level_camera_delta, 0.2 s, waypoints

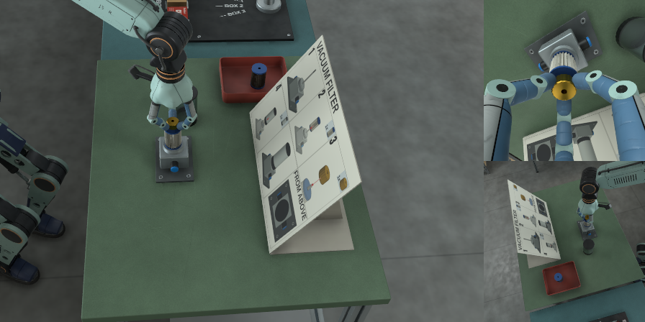R -89 1061 933, 1 100 0, 81 -1 59, 21, tips 0 -19 145, 16 9 146, -16 9 146. Camera 1201, 5 79 61, 100 -6 0

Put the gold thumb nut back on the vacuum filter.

R500501500500600500486t500514493i481489489m519488489
